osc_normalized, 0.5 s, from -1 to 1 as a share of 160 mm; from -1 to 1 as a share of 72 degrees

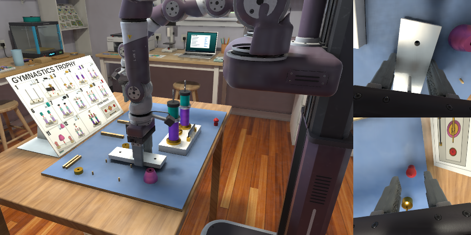R 602 -186 75, 0 0 -100, 100 -1 0, 42. L 369 173 32, 0 0 -100, -1 100 0, 54. Base. Camera 40 790 471, 30 -86 -40, -94 -33 0

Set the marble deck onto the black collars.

[0.000, 0.000, 0.000, 0.000, 0.000, 0.000, 0.10, 0.005, -0.002, 0.442, 0.000, 0.000, 0.000, 0.07, 0.000, 0.000, 0.000]
